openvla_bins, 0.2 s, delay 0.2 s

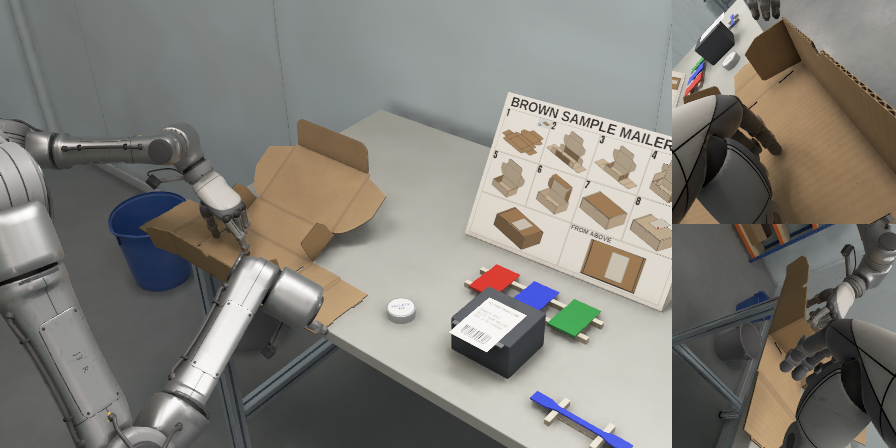R -63 161 1514, 39 43 81, -65 -49 58, 87, tips 10 -1 134, 25 103 136, 7 102 135, -11 104 132. L -223 38 1790, 14 78 61, -74 -33 59, 55, tips 11 -1 133, 14 -99 135, 7 -47 79, -10 -44 70. Base. Camera 1846, -8 -82 -57

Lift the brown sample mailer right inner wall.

131 138 120 137 132 111 215 128 128 128 128 128 128 128 128 128 128 128 128 128 128 128 128 128 128 129 128 128 128 128 128 128 128 128 128 128 128 128 128 128 128
